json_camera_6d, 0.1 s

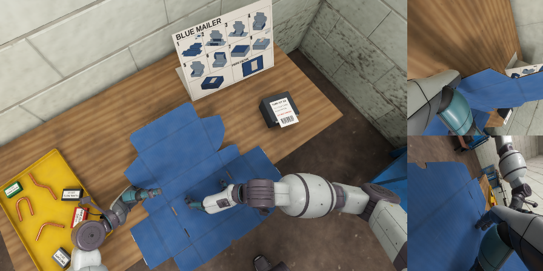R 11 214 938, -33 -17 93, -85 49 -21, 117, tips 23 -11 151, 29 122 155, 6 130 154. L -154 167 837, 92 -39 6, 12 14 -98, 119, tips 21 14 152, 30 -130 153, 6 -130 155. Base. Camera 978, 0 -33 -94
{"right": {"position": [0.011, 0.214, 0.938], "rotation": [0.418, 0.854, 0.310, -0.845, 0.491, -0.211], "gripper": 0.117, "thumb": [0.023, -0.011, 0.151], "index": [0.029, 0.122, 0.155], "middle": [0.006, 0.130, 0.154]}, "left": {"position": [-0.154, 0.167, 0.837], "rotation": [-0.373, -0.911, -0.173, 0.124, 0.135, -0.983], "gripper": 0.119, "thumb": [0.021, 0.014, 0.152], "index": [0.030, -0.130, 0.153], "middle": [0.006, -0.130, 0.155]}, "base": [0.000, 0.000, 0.000]}

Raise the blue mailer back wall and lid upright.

{"right": {"position": [0.011, 0.215, 0.943], "rotation": [0.419, 0.855, 0.307, -0.845, 0.491, -0.214], "gripper": 0.101, "thumb": [0.026, -0.009, 0.151], "index": [0.030, 0.114, 0.157], "middle": [0.006, 0.131, 0.154]}, "left": {"position": [-0.150, 0.170, 0.834], "rotation": [-0.371, -0.907, -0.198, 0.137, 0.157, -0.978], "gripper": 0.119, "thumb": [0.021, 0.014, 0.152], "index": [0.030, -0.130, 0.153], "middle": [0.006, -0.125, 0.155]}, "base": [0.000, 0.000, 0.000]}
